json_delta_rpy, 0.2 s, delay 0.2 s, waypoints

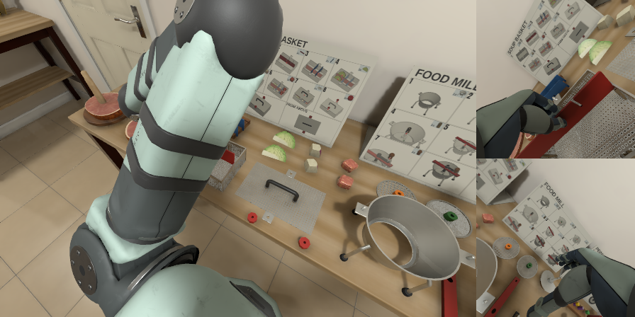R 501 -287 257, 0 0 -100, 100 0 0, 81, tips 13 -10 103, 18 89 104, 3 89 105, -11 90 102. L 371 371 103, 4 8 -100, -98 -21 -5, 0, tips 12 -35 105, 19 -45 106, 5 -47 105, -8 -36 47. Base. Head 38 52. Camera 112 46 546, 48 37 -79, 61 -79 0

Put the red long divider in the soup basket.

{"right": {"position": {"x": 0.0, "y": -0.4, "z": 0.0}, "thumb": {"thumb_x": -0.1, "thumb_y": 0.0, "thumb_z": 0.0}}, "left": {"position": {"x": -0.9, "y": 1.5, "z": -12.0}, "rotation": {"roll": -1.1, "pitch": -0.2, "yaw": 0.0}, "thumb": {"thumb_x": 3.1, "thumb_y": -12.9, "thumb_z": -4.4}, "index": {"index_x": -0.7, "index_y": 7.7, "index_z": -2.9}, "middle": {"middle_x": 0.1, "middle_y": 5.9, "middle_z": -2.9}, "ring": {"ring_x": 0.0, "ring_y": 0.9, "ring_z": 0.8}}, "base": {"forward": 0.2, "left": -0.6, "turn_left": 0.0}}
